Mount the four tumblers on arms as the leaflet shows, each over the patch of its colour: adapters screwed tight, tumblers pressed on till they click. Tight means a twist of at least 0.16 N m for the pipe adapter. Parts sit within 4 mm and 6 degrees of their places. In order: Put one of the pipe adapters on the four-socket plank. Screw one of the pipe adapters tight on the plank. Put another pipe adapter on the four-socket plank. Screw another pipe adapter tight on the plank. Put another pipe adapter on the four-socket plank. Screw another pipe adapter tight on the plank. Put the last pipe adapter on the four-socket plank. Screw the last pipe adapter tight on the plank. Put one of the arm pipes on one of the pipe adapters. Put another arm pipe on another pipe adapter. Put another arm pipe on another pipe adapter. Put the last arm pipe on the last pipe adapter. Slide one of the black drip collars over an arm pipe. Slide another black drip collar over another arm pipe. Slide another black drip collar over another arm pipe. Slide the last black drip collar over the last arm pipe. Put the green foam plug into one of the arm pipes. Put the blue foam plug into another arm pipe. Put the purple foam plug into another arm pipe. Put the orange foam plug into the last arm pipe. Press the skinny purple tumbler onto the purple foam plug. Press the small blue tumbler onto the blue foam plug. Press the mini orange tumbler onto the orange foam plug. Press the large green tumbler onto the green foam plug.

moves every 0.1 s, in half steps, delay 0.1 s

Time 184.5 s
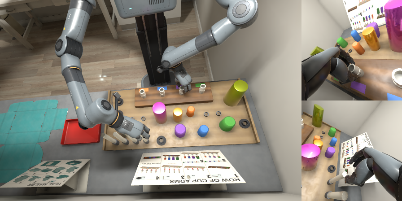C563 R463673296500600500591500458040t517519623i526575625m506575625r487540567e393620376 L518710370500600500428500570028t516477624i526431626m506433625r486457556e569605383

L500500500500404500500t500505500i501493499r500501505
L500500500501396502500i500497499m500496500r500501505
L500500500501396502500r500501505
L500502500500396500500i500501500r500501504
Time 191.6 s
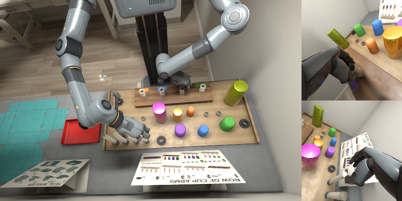C563 R463673296500600500591500458040t517519623i526575625m506575625r487540567e393620376 L518710370501600500404501527023t520474624i525431625m506436625r486457557e564612383

Lt500502500i500498500m500497500
Lt499505500i500495500m500493500r500501502
Lt499509500i501493500m500488500r500501505
Lt498507500i500495500m500489500r500501505
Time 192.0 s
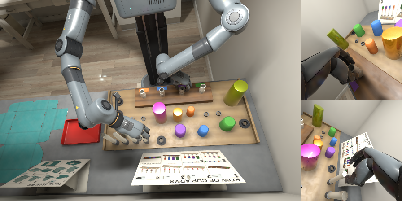C563 R463673296500600500591500458040t517519623i526575625m506575625r487540567e393620376 L517710369500600499404500528032t519477624i526427625m506430625r487458558e564612382

Lm500495500r500501505
Lt499501500m500501500r500501505
Lt499500500m500502500r500501504
hold
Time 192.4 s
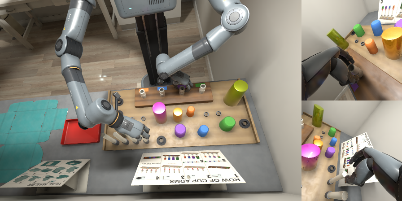C563 R463673296500600500591500458040t517519623i526575625m506575625r487540567e393620376 L517710369500600499404500528043t517483624i526424625m506423625r487459565e564612382

hold
Lr500500501
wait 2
R495516504
R492532508
R493544505
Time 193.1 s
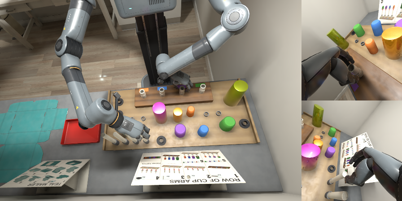C563 R463674296500600500591500458040t517519623i526575625m506575625r487540567e393620376 L518710369500600499404500527042t517483624i526424625m506424625r487459567e564612383

R496546502 L500500500
R498538501
R501526502
R500514500
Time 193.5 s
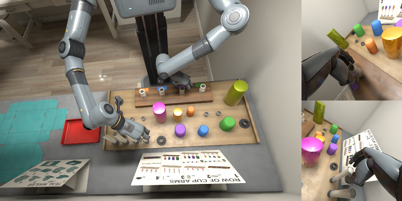C563 R461683297500600500591500458040t517519623i526575625m506575625r487540567e395624378 L517710369500600499404500527042t517483624i526424625m506424625r487459567e564612383

hold
hold
hold
R503502501t500505500i499495500m500494500
R503504501t500511500i499489500m500488500
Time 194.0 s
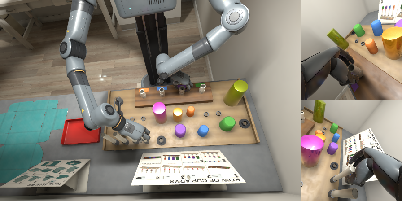C563 R461685297500600500591500458040t517519623i526575625m506575625r487540567e395624378 L518710369500600499404500527042t517483624i526424625m506424625r487459567e564612383

Rt500511500i499488500m500487500
Rt500510500i499488500m500489500
Rt500509500i499494500
Rt500499500i500499500m500499499
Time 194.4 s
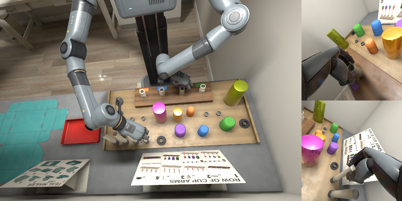C563 R462685297500600500591500458016t517529624i525562625m506561625r487540567e395625378 L518710369500600499404500527042t517483624i526424625m506424625r487459567e564612383

Rt501511496i500494497m500494496r500500498
Rt503523491i499488495m500488494r500500497
Rt504529488i499486494m500486493r500500497
Rt504530487i499485494m500485493r500500497
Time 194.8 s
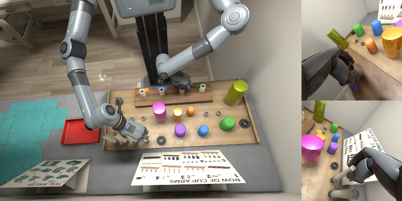C563 R462685297500600500591500458013t517531623i525560624m506560624r487540565e395625378 L518710369500600499404500527042t517483624i526424625m506424625r487459567e564612383

R500496500t504531486i499483494m500483492r500500497 L501496502
R501478502r500500497 L501478502
R501458502r500500497 L503456501500496500500
R500434500t503529487m500484492r500500497 L515436504500480500500
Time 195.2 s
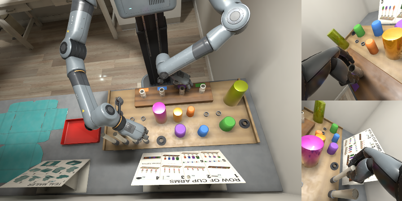C563 R462684297500600500591500458012t517532623i525560625m506560624r487540561e395624378 L518708369500600499404500527042t517483624i526424625m506424625r487459567e565611382

R498414501t503527489i499485494m500485493 L531420511500460500500
R499394503500494500500t503526490r500501498 L547414519502442499500
R502384506500490500500t502524491i499486495m500486494 L559410520502430499500e556444524
R515380513500488500500i499487495m500487494r500501499 L562412521501422502500e550428524
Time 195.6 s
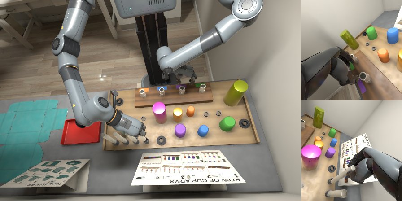C563 R462666297500600500591500459012t517532623i525560625m506560625r487541558e391617376 L524692371500600499400500501042t517483624i526424625m506424625r487459567e573604385

R527388523502486499500t502523491r500501499 L556418519501422502500e552436534
R548402540502484499500t502522492i499488496r500501499 L554420518502420499500
R567424558500484500500m500488494r500501499 L552424519502422499500
R583448571501482502500 L553424521503422501500
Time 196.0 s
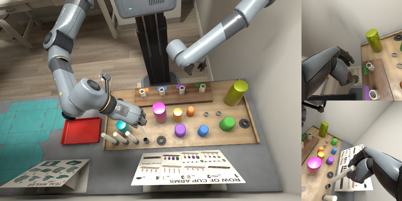C563 R467643302500600500595500468012t517532623i525560625m506560625r487542557e390608373 L536674375500600499415500447042t517483624i526424625m506424625r487459567e585591392

R589470575501482502500 L552428519501422502500
R592486576502482499500 L553428516500422500500
R594494577502482499500 L551428517502422499500
R592498576500480500500 L551426517503422501500
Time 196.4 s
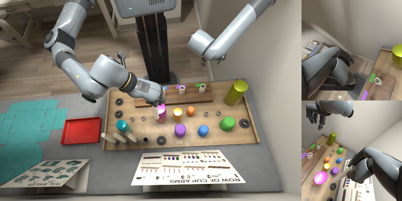C563 R486635318500600500598500481012t517531623i525560625m506559625r486543556e395606370 L547658379500600499458499409042t517483624i526424625m506424625r487459567e596582408

R593498577500480500500 L551424517501422502500
R593500579500482500500e555512487 L554422520500420500500
R593500579499482498500e562508486 L557420521500422500500
R593500577501482497500e564502487 L556420519501428502500
